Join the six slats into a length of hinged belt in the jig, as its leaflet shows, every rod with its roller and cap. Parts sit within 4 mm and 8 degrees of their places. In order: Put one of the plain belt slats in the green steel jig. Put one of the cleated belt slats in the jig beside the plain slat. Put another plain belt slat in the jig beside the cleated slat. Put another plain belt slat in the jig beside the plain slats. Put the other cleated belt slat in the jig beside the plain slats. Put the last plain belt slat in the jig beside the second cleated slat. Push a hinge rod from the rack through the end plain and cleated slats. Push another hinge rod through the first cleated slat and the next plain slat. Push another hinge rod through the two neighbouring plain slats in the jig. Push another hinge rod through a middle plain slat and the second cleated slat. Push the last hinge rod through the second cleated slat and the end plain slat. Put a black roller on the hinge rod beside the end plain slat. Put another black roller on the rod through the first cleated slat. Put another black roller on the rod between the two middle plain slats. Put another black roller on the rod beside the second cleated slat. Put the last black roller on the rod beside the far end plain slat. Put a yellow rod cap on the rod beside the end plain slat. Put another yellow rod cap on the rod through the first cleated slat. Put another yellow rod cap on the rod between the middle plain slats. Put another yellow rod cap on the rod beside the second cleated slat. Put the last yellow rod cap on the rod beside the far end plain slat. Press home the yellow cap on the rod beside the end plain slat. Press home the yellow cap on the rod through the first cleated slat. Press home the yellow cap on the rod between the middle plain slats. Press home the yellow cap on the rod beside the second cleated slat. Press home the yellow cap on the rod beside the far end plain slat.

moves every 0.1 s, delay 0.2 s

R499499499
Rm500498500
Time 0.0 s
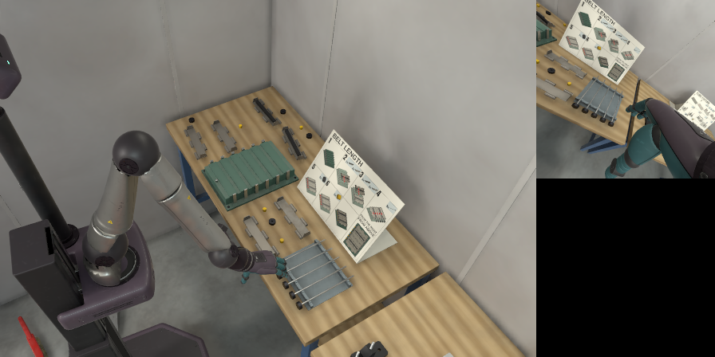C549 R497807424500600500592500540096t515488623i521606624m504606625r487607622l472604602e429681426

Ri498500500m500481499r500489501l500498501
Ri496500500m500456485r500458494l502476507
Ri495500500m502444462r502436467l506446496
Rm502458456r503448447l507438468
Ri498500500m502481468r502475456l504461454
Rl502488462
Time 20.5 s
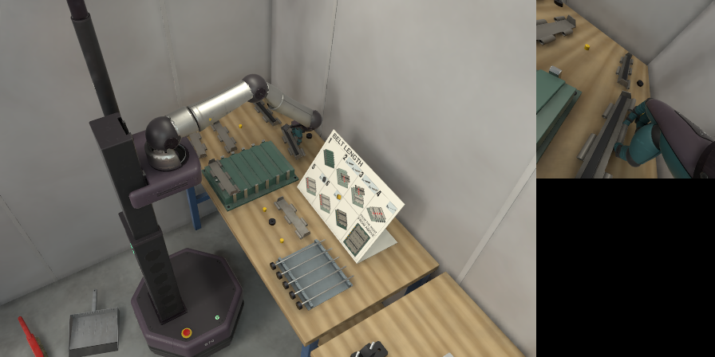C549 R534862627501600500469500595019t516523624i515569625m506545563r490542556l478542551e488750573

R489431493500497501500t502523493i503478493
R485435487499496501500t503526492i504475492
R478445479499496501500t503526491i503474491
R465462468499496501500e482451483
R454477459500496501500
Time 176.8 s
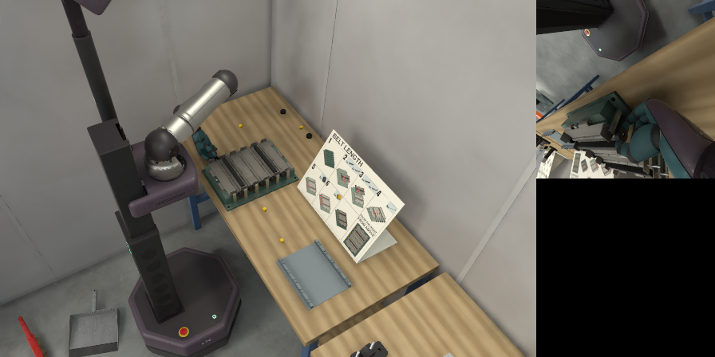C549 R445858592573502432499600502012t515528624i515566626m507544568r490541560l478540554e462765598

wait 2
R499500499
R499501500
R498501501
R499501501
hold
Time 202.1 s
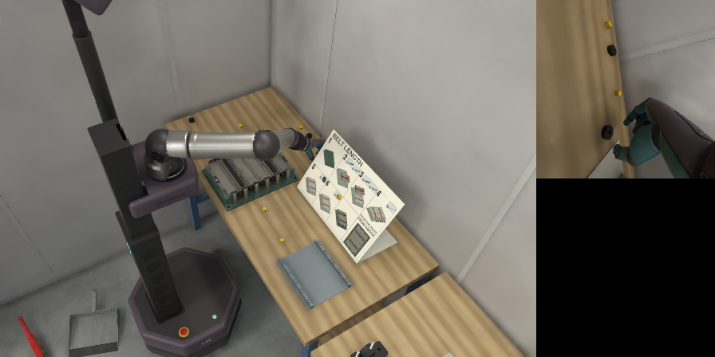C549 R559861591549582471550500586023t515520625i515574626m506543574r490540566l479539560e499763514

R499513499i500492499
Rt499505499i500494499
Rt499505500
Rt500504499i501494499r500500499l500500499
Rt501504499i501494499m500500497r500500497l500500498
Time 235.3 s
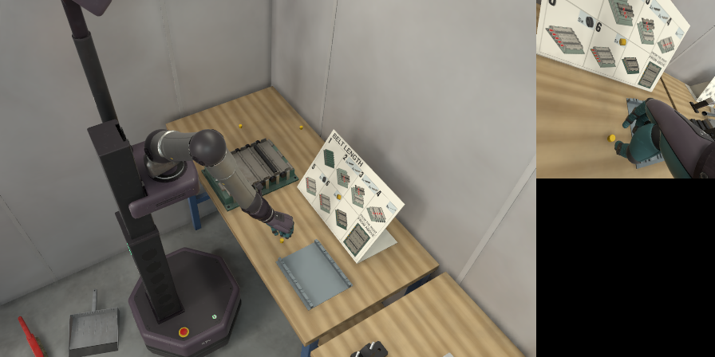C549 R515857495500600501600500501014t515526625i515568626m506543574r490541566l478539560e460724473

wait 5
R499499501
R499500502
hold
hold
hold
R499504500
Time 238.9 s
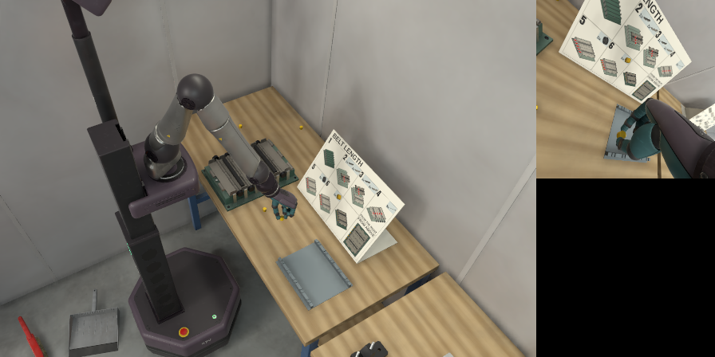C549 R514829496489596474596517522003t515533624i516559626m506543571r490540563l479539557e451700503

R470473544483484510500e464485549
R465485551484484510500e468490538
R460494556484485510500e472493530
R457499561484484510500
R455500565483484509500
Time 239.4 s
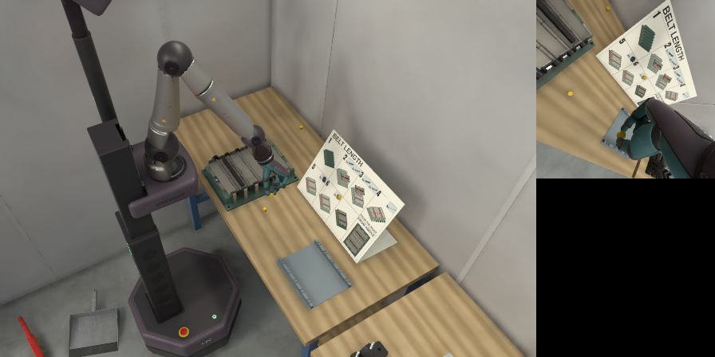C549 R504815512486585449585537538003t515533624i516559626m506543571r490540563l479539557e436691528

R453501566483483509500
R453502567483483509500
R452502566483483510500
R452503566483484510500
R451503566484484511500
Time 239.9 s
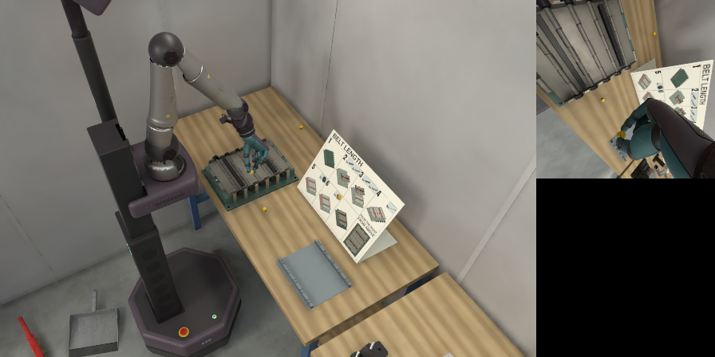C549 R485814538491568427569557545003t515533624i516559626m506543571r490540563l479539557e428689537

R451503567484484511500
R451503566484484511500
R451503566483484510500
R451503565483484510500
R452505563483483510500
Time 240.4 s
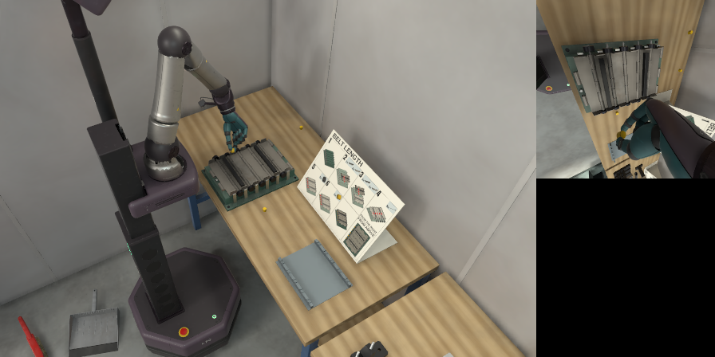C549 R466814566502548412549576542003t515533624i516559626m506543571r490540563l479539557e432694552

R454509558484483511500
R459517551484484511500
R465528542484484510500
R473540532483484510500
R481553521483483510500
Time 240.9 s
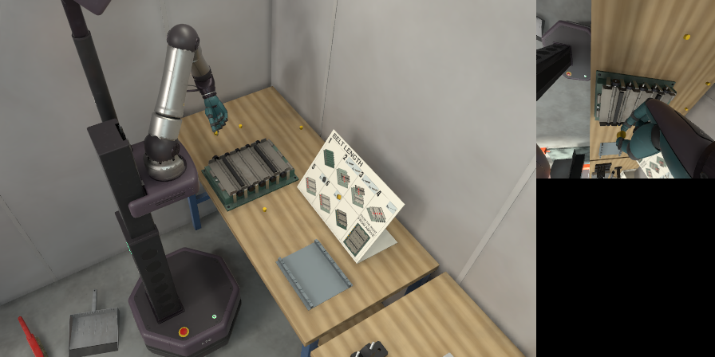C549 R448817591518527405527591531003t515533624i516559626m506543571r490540563l479539557e434706575

R488562512484484510500
R493568504485485509500
R496567500486486508500e501568539
R497560497488487507500e500562530
R498549497491489506500
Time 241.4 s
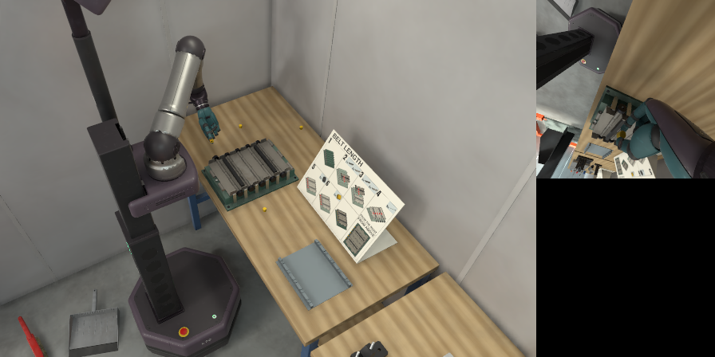C549 R442840600538508408509599512003t515533624i516559626m506543571r490540563l479539557e435730598

R499536497494492504500
R499524498496495503500
hold
R499505499
hold
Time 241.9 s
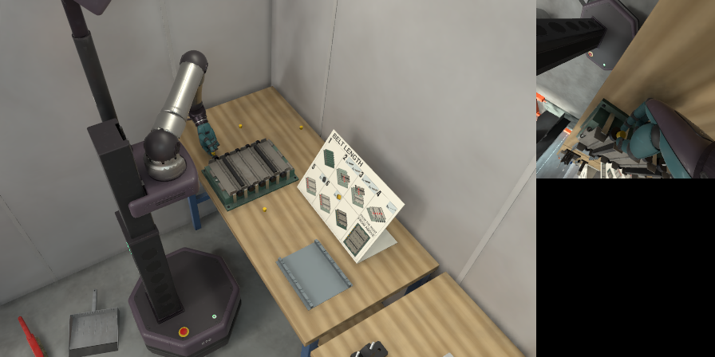C549 R442858599549500413501600500003t515533624i516559626m506543571r490540563l479539557e434751607

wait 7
R500499498
R500499497
hold
hold
hold
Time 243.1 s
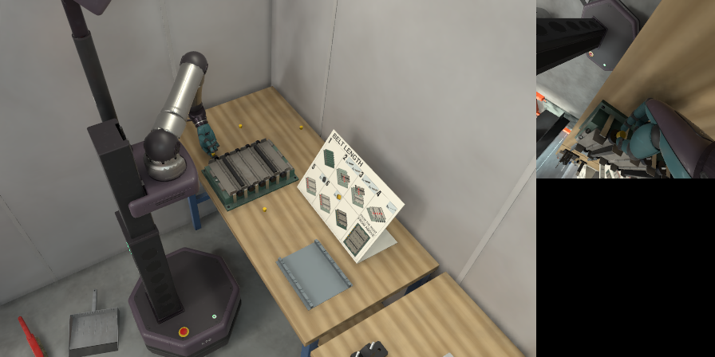C549 R442858599550500413500600500003t515533624i516559626m506543571r490540563l479539557e434752607

R501500496500499500500
R501500494
R502500492501499501500
R502500491
R503500492
hold
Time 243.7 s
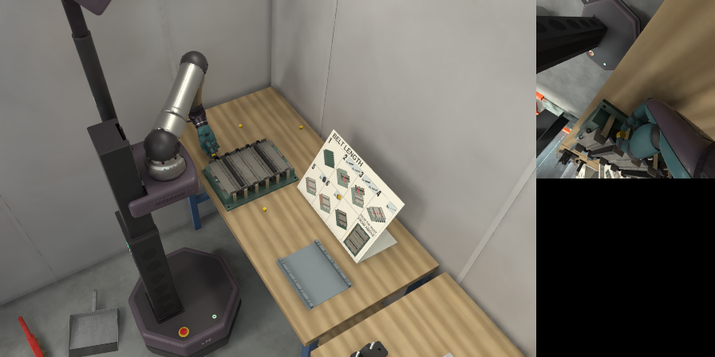C549 R443858598550500414500600500003t515533624i516559626m506543571r490540563l479539557e434751607

R502499496
hold
hold
R500499498
R500499498
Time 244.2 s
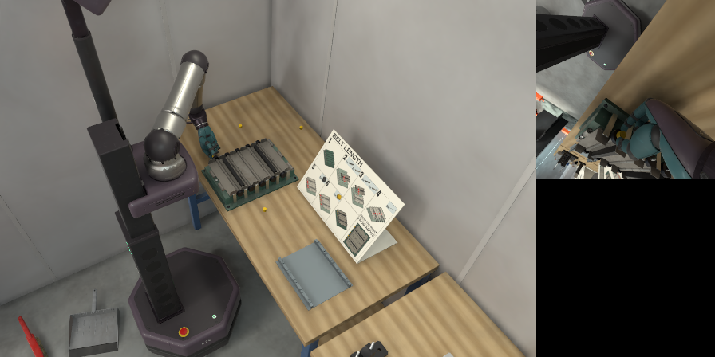C549 R444859596550501414499600501003t515533624i516559626m506543571r490540563l479539557e435750607

hold
R500500498
R501500497
hold
R501499497
hold
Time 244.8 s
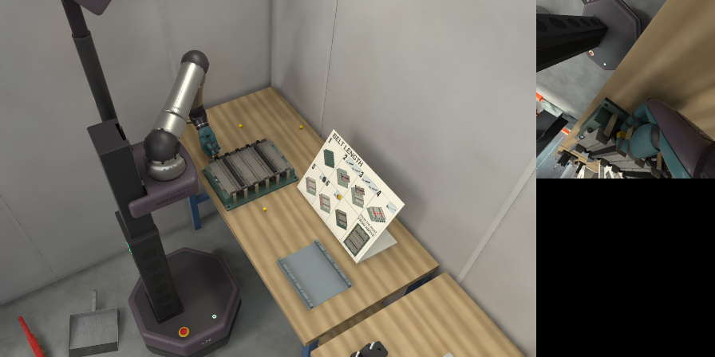C549 R444859596550501414499600501003t515533624i516559626m506543571r490540563l479539557e435750607

hold
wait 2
Rt500502499i500498499
R500499499500501500500t500499500i500499500
Rt500498500i500502500
Rt500496500i499504500
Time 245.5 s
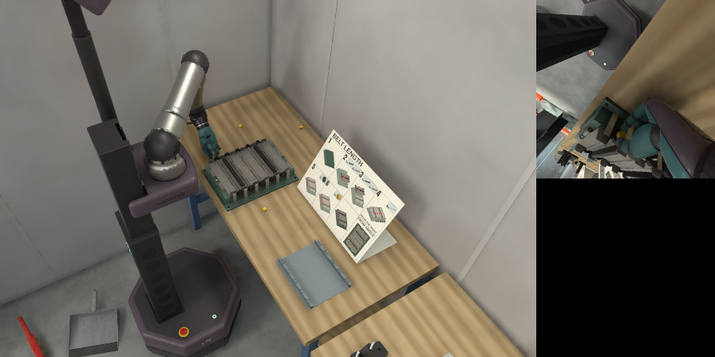C549 R444858595550501414499600501003t515533624i516559626m506543571r490540563l479539557e435750606

R499500498500501500500t500492500i499510499m500500501r500500501l500500501
Rt500495500m500500502r500500502l500500502
Ri500506500m500500502
R500499499i500501500m500500502r500500502
Rt500505500i500497500l500500501
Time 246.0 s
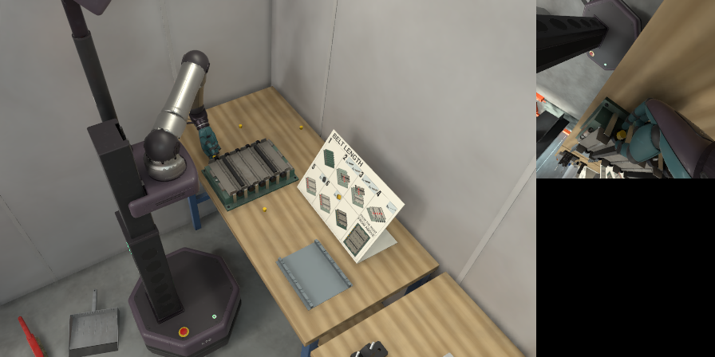C549 R444859595549501413499600501014t515526625i515567625m506544572r490540564l479539558e436750606

R501499498t500506499m500500499r500500499l500500499
R501499497t500503500m500500501r500500501l500500501
R502499496t500503499i500497499m500500499r500500499l500500499
R502499496t500501500m500500501r500500501l500500501
R502499496m500500499r500500499l500500499
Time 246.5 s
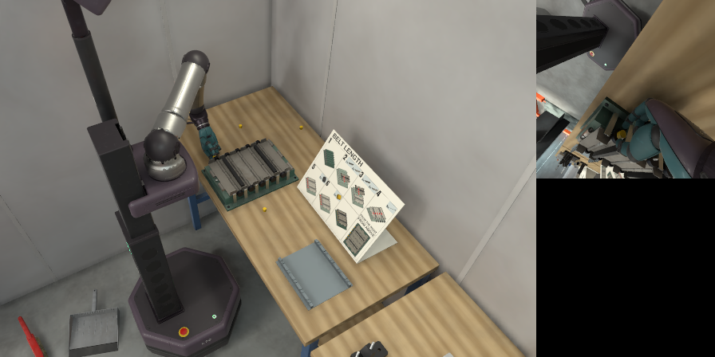C549 R444858595549501413499600501009t515530624i515566625m506543572r490540565l479539559e436750606

R502498496m500500499r500500498l500500499
R501498496i500499500m500500498l500501498
R501499497
Rm500500498r499500499
Rt500498501i500501501m500500502r500500502l501499503
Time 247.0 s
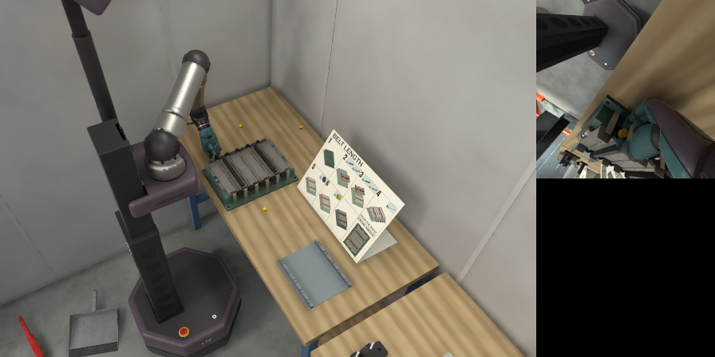C549 R445858594549501413499600501007t515531624i515564624m506543572r490540563l478539558e436749606

Rt500498500r500500502
Rt500498500r500500502
Rm500500502r500500502
R499499499r500500501
R497499503
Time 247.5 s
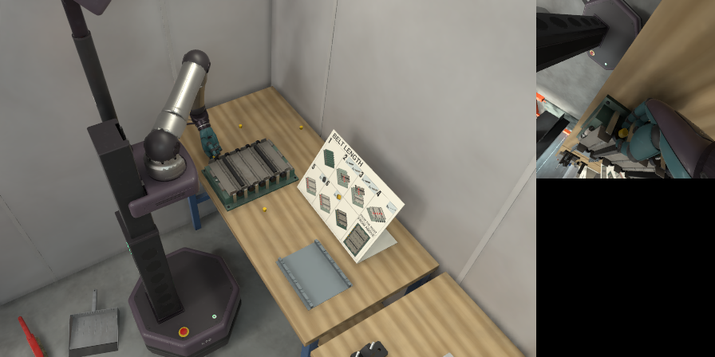C549 R445858594549501413499600501009t515529624i515565626m506543573r490540565l479539560e437749606

R494498508
R490496515502499500500
R488490518503498501500t500497500i499503500
R490475514508495504500
R496459506513492507500i500502500
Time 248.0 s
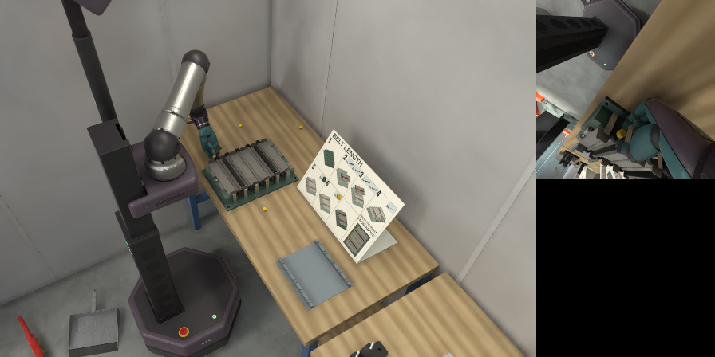C549 R444858596549501413499600501010t515529624i515565626m507543574r490540566l479539560e435750606

R506447492519489510500
R516446478523486512500e516411439
R528457462526485513500e520415427
R537471450527484513500
R544484441526484513500
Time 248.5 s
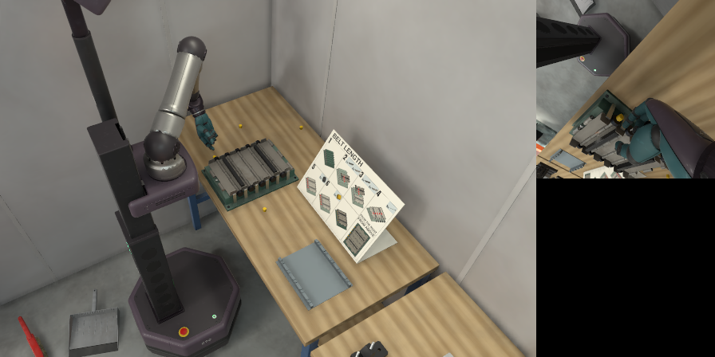C549 R444843598558523422488597520014t515526624i515567626m507543574r490540566l479539560e436727595

R547492437526484514500
R548495435526484514500
R546496437525485514500
R534497450520488511500
R522498466514492507500
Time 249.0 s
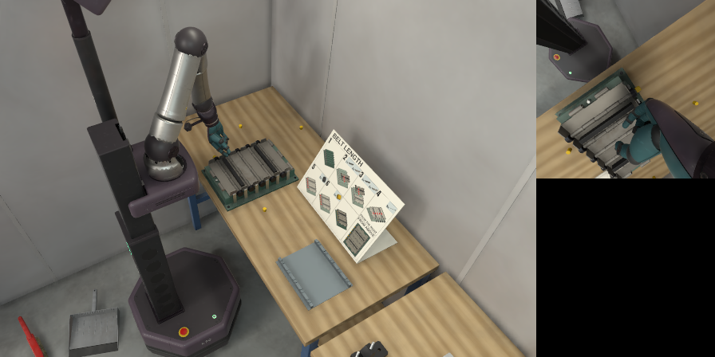C549 R463837576565560453463579548014t515526624i515567626m507543574r490540566l479539560e442700561

R513499480509494504500
R511499485506496503500e512499473
R511499485506497503500e520501462
R512499484506497503500
R512499484506497503500e527506443
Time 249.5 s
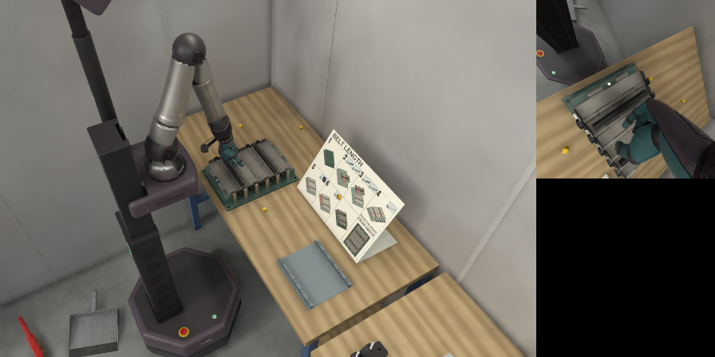C549 R473837563562574475448563557014t515526624i515567626m507543574r490540566l479539560e444695544

R511500484506496503500e526510436
R512499484506496503500e524514429
R513499483507496503500e519520421
R514498482507496503500e514526415
R515498481508496504500e507531415
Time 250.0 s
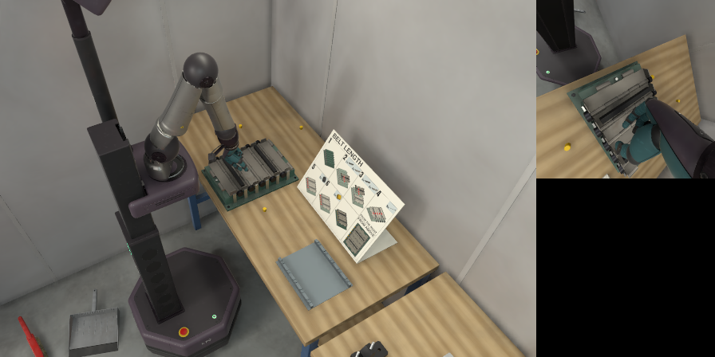C549 R477837557560579485442556559014t515526624i515567626m507543574r490540566l479539560e454698521

R515498481508496504500e500533419
R516498481508496504500e494535426
R515499481508495503500e490536434
R517500478509495504500e486541435
R524504469513492506500e479558425
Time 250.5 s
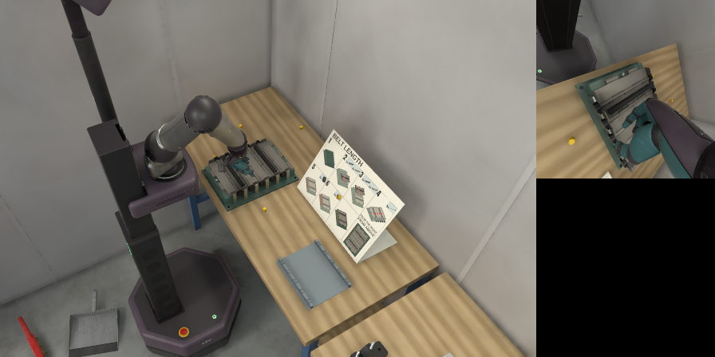C549 R483837550555583497435546561014t515526624i515567626m507543574r490540566l479539560e457710487

R531509461518489509500e475578420
R532521460522486511500e479596426
R526533467523486511500
R518543477521487510500e497598464
R512545486518489509500e503584480
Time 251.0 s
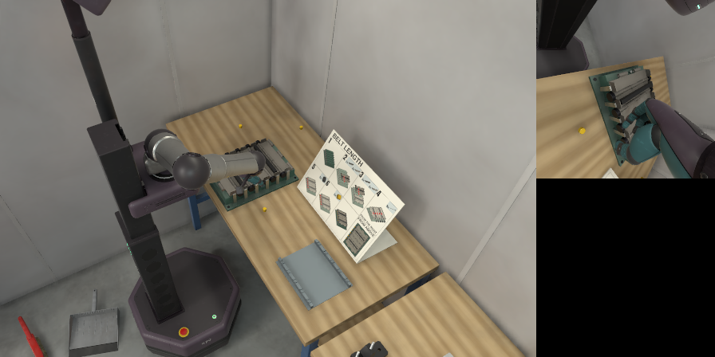C549 R493839538546587520424526560014t515526624i515567626m507543574r490540566l479539560e449736456

R507537491513492506500e504563491
R503527495509494504500
R501516498
R500507500502498501500
hold
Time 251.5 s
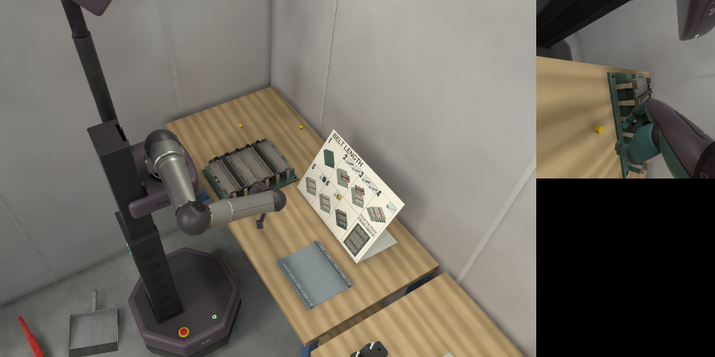C549 R498855531530582548414502551014t515526624i515567626m507543574r490540566l479539560e448769446

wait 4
R499500500
hold
R499500501
hold
R499500502
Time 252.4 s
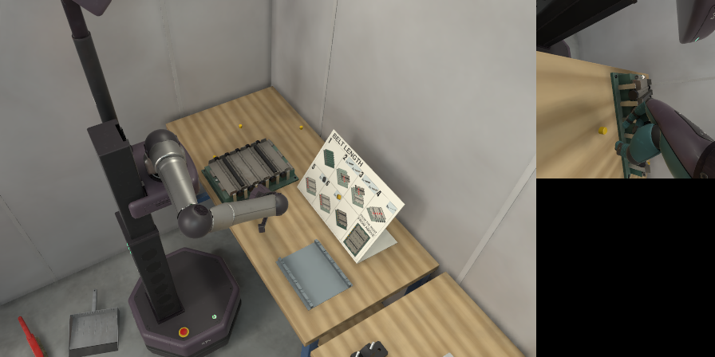C549 R498857531529582550413500550014t515526624i515567626m507543574r490540566l479539560e449771446

R499500501
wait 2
R499505501
R498510501
R498518501
R498522501
R499523501
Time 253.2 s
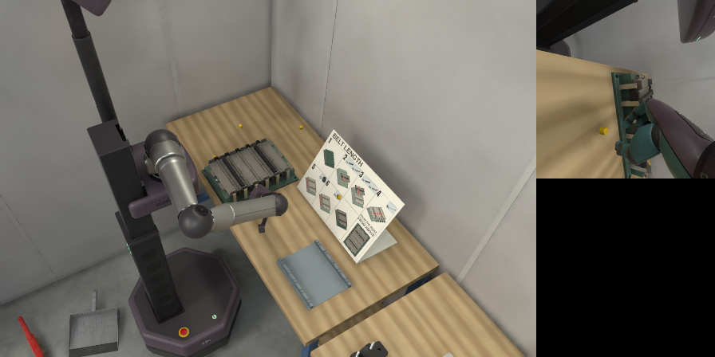C549 R498859532529582550413500550014t515526624i515567626m507543574r490540566l479539560e449772446

R499520501t500505500i500495500
R499515500
R499510500t500505500i500494500
R499506500t500504500i500494500
Rt500503500
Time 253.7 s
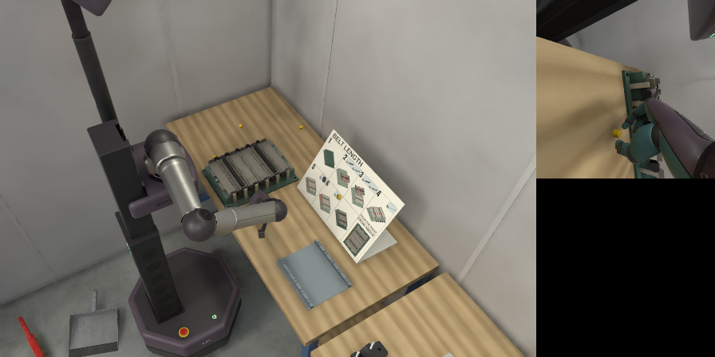C549 R498867532529582550413500550009t515529624i515564626m507543574r490540566l479539560e451778447

Rt500504500
Rt501502499i501496498m500500499r500500499l500500499
Rm500500498r500500498l500500498
Rt501504499i501495499m500500497r500500497
R500496500l500500498
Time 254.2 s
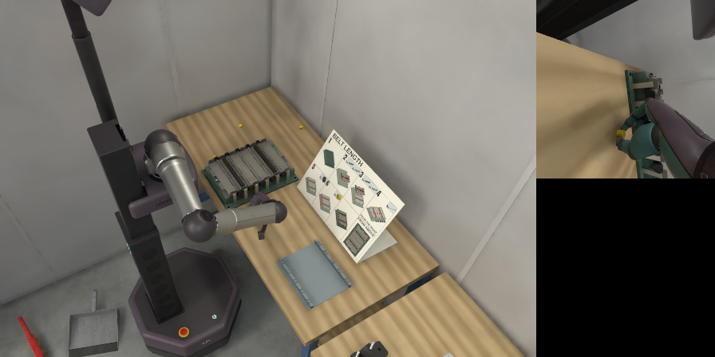C549 R498869532529582550413500550003t515533624i516560626m507543574r490540566l479539560e451779447

R500489501m500500498l500501498
R500475501498501499500
R498459502496502496500
R497444504492503492500e485446496
R495433506488505487500e481429501
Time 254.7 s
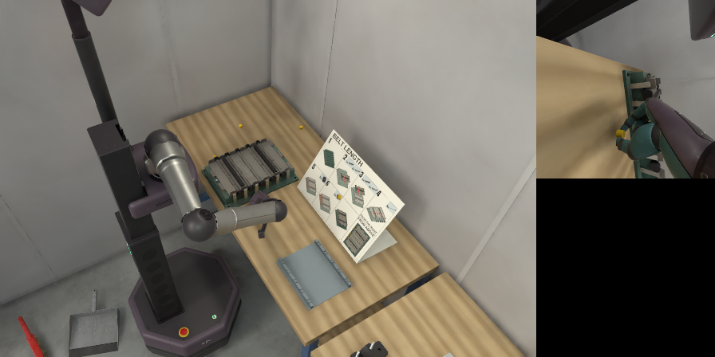C549 R498866532529582549413500550003t515533624i516559626m507543571r490540563l479540557e451776447

R493430510485506484500e480417509
R488434515483506483500e482410520
R482445525483506483500
R476459536483506483500
R472473542485505484500e507411567
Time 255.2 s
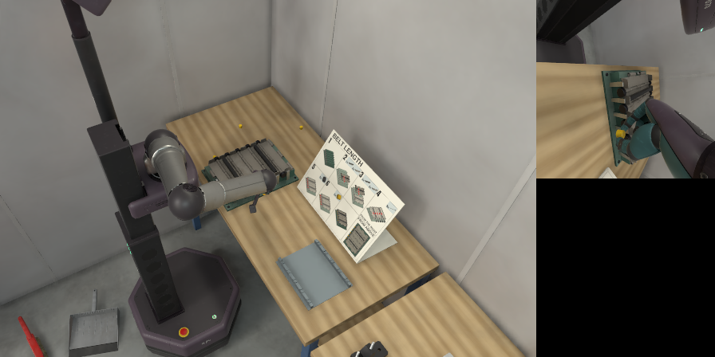C549 R497840534546583532419524554003t515533624i516559626m507543570r490540563l479540557e444747449

R472486542487504487500e514424575
R473494539489504489500e516437581
R475499536491504490500e513444591
R477500533492503491500e505450596
R480500529494503493500e496459595
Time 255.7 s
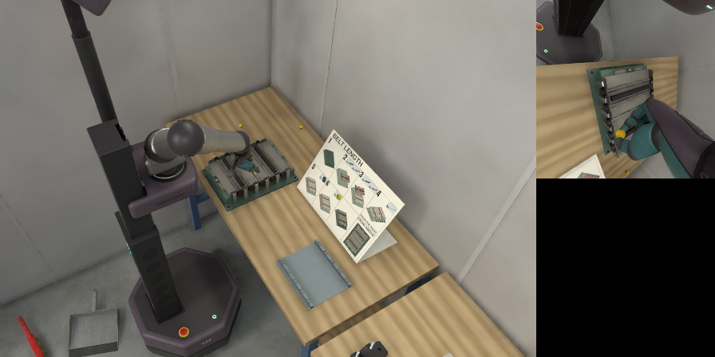C549 R488829548565576510431552551003t515533624i516559626m507543570r490540563l479540557e448712476

R482500525495502494500e490470582
R483500523495502495500e492482564
R484500522495502495500e500493545
R484500523494503494500e511501531
R479501531492504492500e525510534
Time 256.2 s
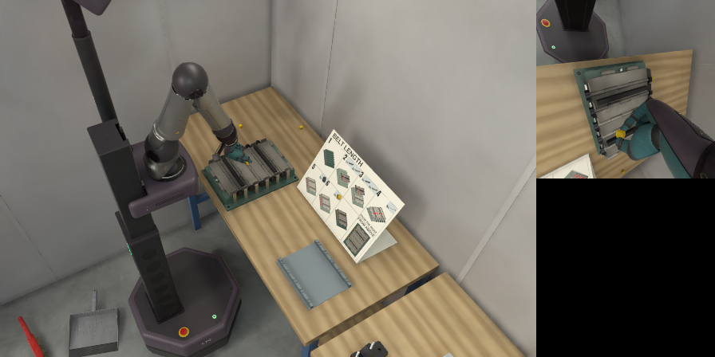C549 R480828560573568500440565547003t515533624i516559626m507543570r490540563l479540557e447696512

R473501542490504489500
R468502551488505487500
R464502555487505486500
R462502556486505485500
R461505556484505484500e508544602
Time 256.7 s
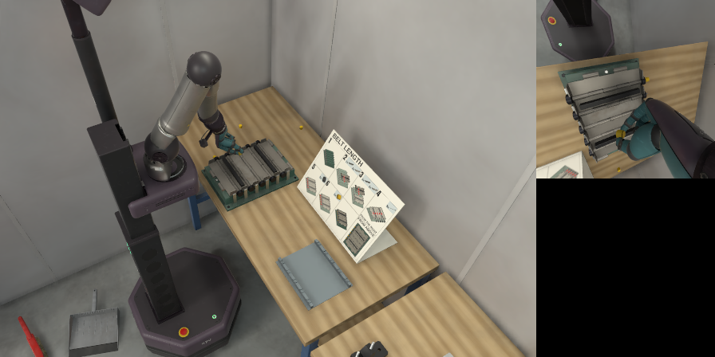C549 R472828574581558489451577541003t515533624i516559626m507543570r490540563l479540557e457700530

R462511555483506483500e496552605
R466523548483506483500e486562603
R472536538483506483500e477568595
R481549524484505483500e474574583
R489556513485505484500e472577569
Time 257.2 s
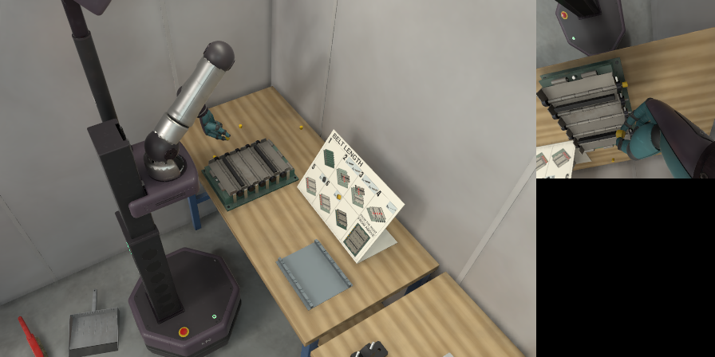C549 R458831598589534471472593525003t515533624i516559626m507543570r490540563l479540557e461718571

R494556506487504486500e475572553
R497550503489503489500
R498538501492502492500
R499526500495502494500
R499514499497501497500
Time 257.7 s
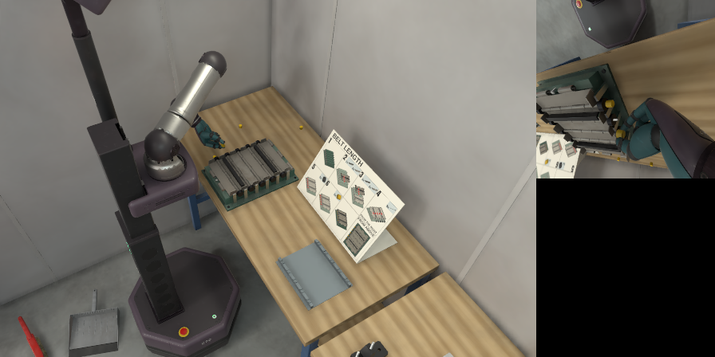C549 R453852605591507459495600505003t515533624i516559626m507543570r490540563l479540557e451748600

hold
R500502499
R500500499
hold
hold
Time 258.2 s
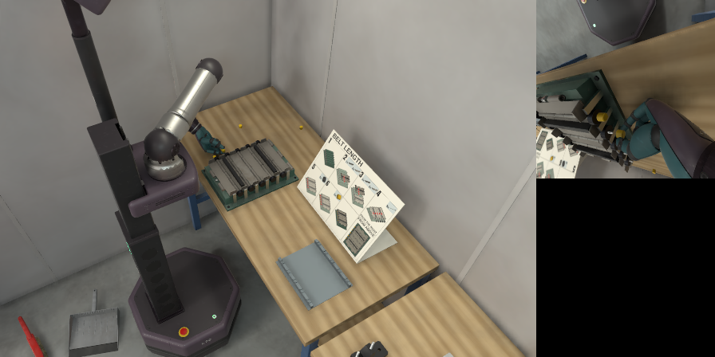C549 R452858605591500458500600500003t515533624i516559626m507543570r490540563l479540557e448757604

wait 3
R500499498
hold
R500499497
R500499498
hold
hold
R501499497499500499500
R502500495498499499500
R503501492498499498500
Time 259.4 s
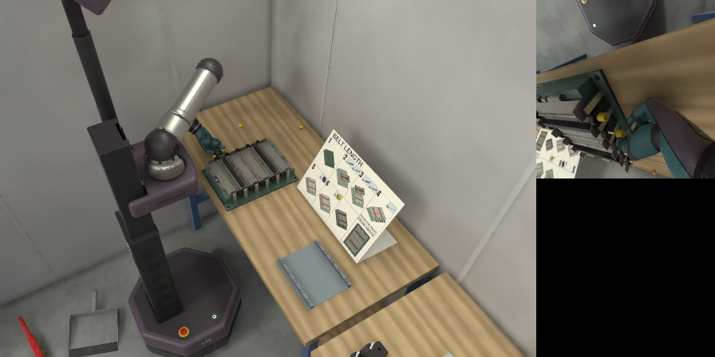C549 R453858604591500458500600500003t515533624i516559626m507543570r490540563l479540557e448756604

R504501491498499499500
R503500492
R503500494
R502499496
R501499497
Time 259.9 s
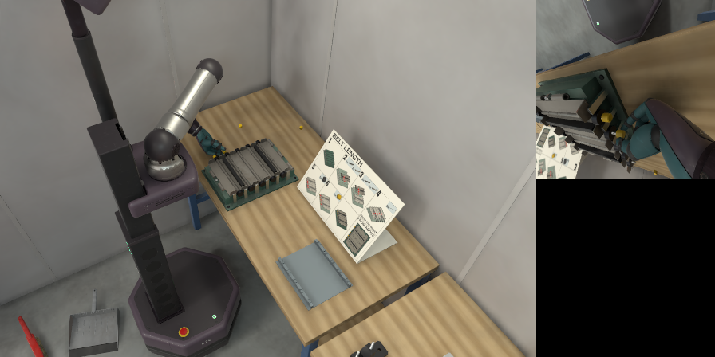C549 R454859602591498459501600497003t515533624i516559626m507543570r490540563l479540557e448757604

R500498497
hold
R500499497
R500500498
R501500497
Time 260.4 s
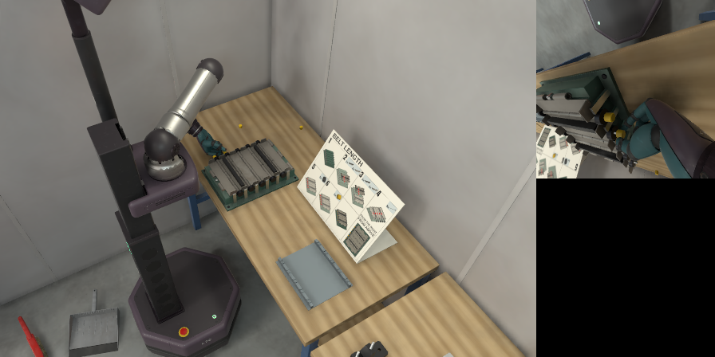C549 R454858601591498459501600497003t515533624i516559626m507543570r490540563l479540557e448757604

hold
hold
R500499498
hold
hold
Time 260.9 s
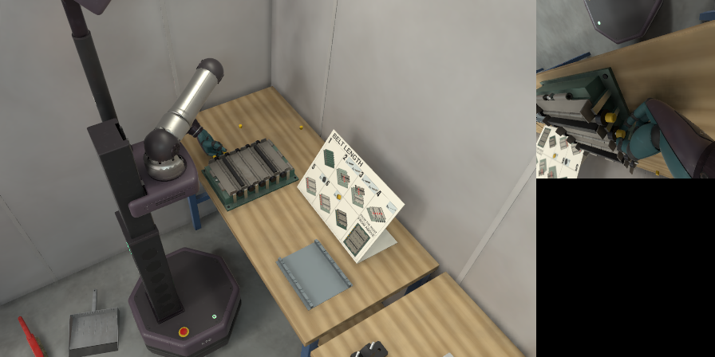C549 R455859601591498459501600497003t515533624i516559626m507543570r490540563l479540557e449757603

R500500499500501500500t501502500i500498500
R500500499500502500500t500499500i500499500
Rt500498500i500502500
Rt500496500i500504500
Rt500492500i499511499m500500501r500500501l500500501
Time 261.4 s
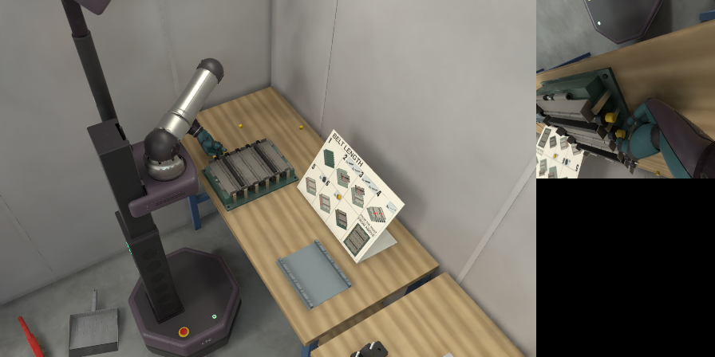C549 R455859601591498458501600497004t515532625i516559626m507543570r490540563l479540557e449757603

Rt500494500i499508499m500500502r500500502
Rt500497500l500500502
Rm500500502r500500502
R497499502t500501500m500500502
R494498509l500499501e498506502
